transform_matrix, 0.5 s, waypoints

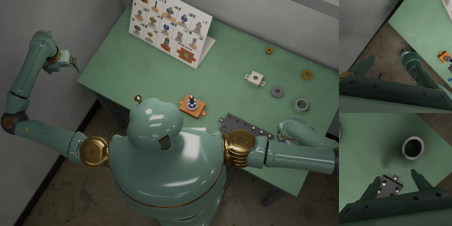R 168 -477 918, 1 0 -100, -96 -28 -1, 82. L 394 419 1251, 0 0 -100, 0 -100 0, 110. Base. Camera -265 -117 2548, 34 8 -94, 0 -100 -9
right matrix: 0.282 -0.959 0.005 0.168 -0.959 -0.282 0.001 -0.477 0.000 -0.005 -1.000 0.918; gripper: 0.082
left matrix: 1.000 0.001 0.000 0.394 0.001 -1.000 -0.001 0.419 0.000 0.001 -1.000 1.251; gripper: 0.110
base: 0.000 0.000 0.000

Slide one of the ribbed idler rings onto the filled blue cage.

right matrix: 0.152 -0.988 0.003 0.126 -0.988 -0.152 0.002 -0.544 -0.002 -0.004 -1.000 0.916
left matrix: 1.000 0.001 0.000 0.394 0.001 -1.000 0.000 0.419 0.000 0.000 -1.000 1.250
base: 0.000 0.000 0.001
